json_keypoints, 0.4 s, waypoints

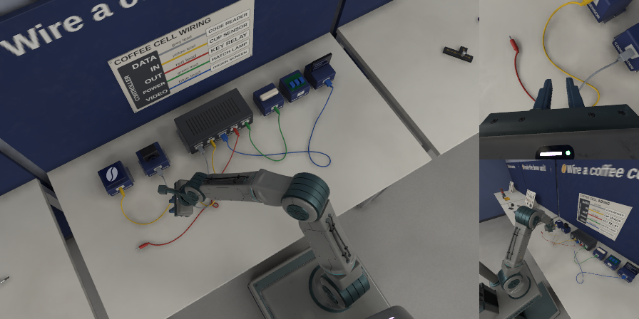R 547 341 95, 22 44 -87, 90 -44 1, 23. Base. Camera 122 313 1441, 32 -17 -93, -49 -87 -1
{"arm": {"points": [520.7, 288.5, 199.4, 527.8, 350.4, 94.5, 566.7, 331.6, 94.9]}, "base": [0.0, 0.0, 0.000]}

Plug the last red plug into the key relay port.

{"arm": {"points": [494.5, 415.2, 166.2, 476.8, 479.3, 64.0, 520.0, 477.0, 64.2]}}
